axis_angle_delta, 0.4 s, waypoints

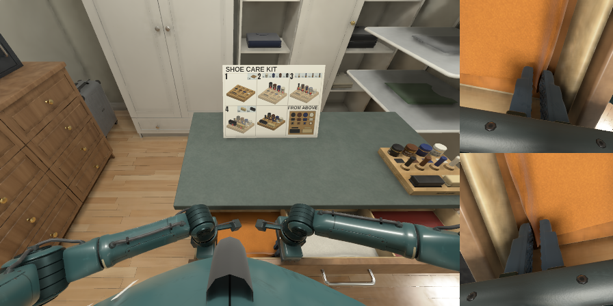R 337 -152 764, 0 11 -99, 100 1 0, 10. L 335 51 764, 0 -11 -99, -100 -1 0, 10. Base. Head 0 45. Camera 111 0 1427, 71 0 -71, 0 -100 0

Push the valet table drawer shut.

right position: 0.2 -0.1 5.3; rotation: -0.89 0.40 -0.21 0.1
left position: 0.2 0.0 5.2; rotation: 0.64 0.73 0.22 0.2
base: 0.0 0.0 0.0
head: 0.1 0.0
